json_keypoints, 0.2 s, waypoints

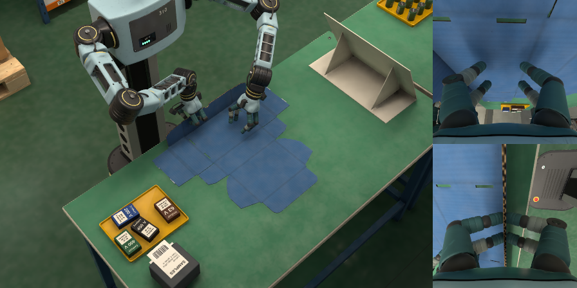R 318 -2 837, 18 0 -98, -98 -2 -18, 0, tips 19 -6 108, 19 7 108, -19 7 108, -19 -6 108. L 442 124 840, 0 -43 -90, 100 3 -1, 54, tips 19 32 131, 19 -38 132, -19 -32 131, -19 33 131. Base. Camera 1423 -817 2500, -46 39 -80, 65 76 -1
{"right": {"points": [295.5, -1.6, 954.8, 327.4, -1.5, 838.7, 307.7, -1.8, 835.0], "thumb": [18.6, -5.8, 108.3], "index": [18.6, 7.4, 108.0], "middle": [-18.6, 7.5, 108.2], "ring": [-18.6, -6.0, 107.9]}, "left": {"points": [442.1, 175.8, 948.6, 479.0, 125.3, 839.8, 405.4, 123.2, 840.8], "thumb": [19.1, 31.7, 131.4], "index": [18.6, -38.1, 132.3], "middle": [-18.6, -32.4, 130.9], "ring": [-18.6, 32.8, 130.9]}, "base": [0.0, 0.0, 0.000]}

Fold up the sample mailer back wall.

{"right": {"points": [294.3, -1.6, 955.1, 326.3, -1.4, 839.0, 306.7, -1.7, 835.3], "thumb": [18.6, 0.9, 103.4], "index": [18.6, -3.6, 100.2], "middle": [-18.6, -3.5, 100.3], "ring": [-18.6, 3.0, 100.9]}, "left": {"points": [447.1, 197.2, 966.0, 485.6, 148.2, 857.5, 416.5, 135.2, 861.8], "thumb": [18.5, 32.1, 131.3], "index": [18.6, -33.5, 131.2], "middle": [-18.6, -33.2, 131.0], "ring": [-18.6, 33.2, 131.0]}, "base": [0.0, 0.1, 0.000]}
